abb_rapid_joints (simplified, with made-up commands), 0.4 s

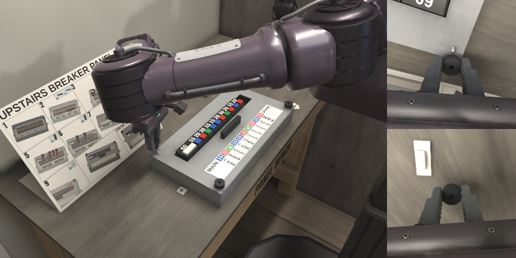R joints 69 72 -97 82 -63 -3 30, 427 -472 892, 0 0 -100, 94 -34 0, 25. L joints 76 41 -98 90 -72 -10 150, 484 198 923, 0 -1 -100, -21 98 -1, 24. Torso joints 852. Base. Camera -24 693 1572, 45 -61 -65, -81 -59 -1
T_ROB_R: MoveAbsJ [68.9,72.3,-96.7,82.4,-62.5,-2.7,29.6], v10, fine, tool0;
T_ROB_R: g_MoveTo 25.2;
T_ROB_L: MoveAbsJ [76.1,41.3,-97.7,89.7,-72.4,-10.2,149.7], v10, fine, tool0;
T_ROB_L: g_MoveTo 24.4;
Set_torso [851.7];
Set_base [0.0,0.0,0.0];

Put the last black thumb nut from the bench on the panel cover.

T_ROB_R: MoveAbsJ [75.2,69.0,-102.6,88.1,-63.0,-4.4,-11.9], v150, fine, tool0;
T_ROB_R: g_MoveTo 0.7;
T_ROB_L: g_MoveTo 0.0;
